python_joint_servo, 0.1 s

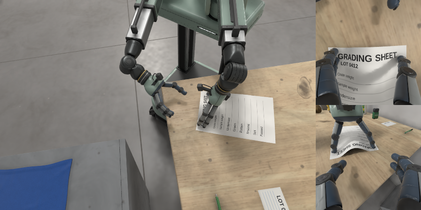R joints -21 78 134 67 -71 -11, 532 247 954, -9 90 -44, 98 15 10, 105, tips 0 -61 146, 12 61 147, -12 61 147. L joints 32 87 36 18 -89 -11, 466 346 915, 13 -28 -95, -93 -37 -2, 126, tips 0 78 145, 12 -77 146, -12 -78 145. Torso joints 665. Camera 969 571 1770, -39 -39 -83, -61 79 -8
right.servo_j([-0.375, 1.364, 0.134, 1.161, -1.234, -0.184])
right.gripper.move(0.105)
right.move_thumb(0.000, -0.061, 0.146)
right.move_index(0.012, 0.061, 0.147)
right.move_middle(-0.012, 0.061, 0.147)
left.servo_j([0.564, 1.511, 0.036, 0.310, -1.551, -0.200])
left.gripper.move(0.126)
left.move_thumb(0.000, 0.078, 0.145)
left.move_index(0.012, -0.077, 0.146)
left.move_middle(-0.012, -0.078, 0.145)
torso.move(0.665)

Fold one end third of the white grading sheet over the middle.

right.gripper.move(0.106)
right.move_thumb(0.000, -0.062, 0.146)
right.move_index(0.012, 0.061, 0.146)
right.move_middle(-0.012, 0.061, 0.146)
left.servo_j([0.564, 1.500, 0.033, 0.313, -1.529, -0.208])
left.gripper.move(0.121)
left.move_thumb(0.000, 0.069, 0.148)
left.move_middle(-0.012, -0.060, 0.151)
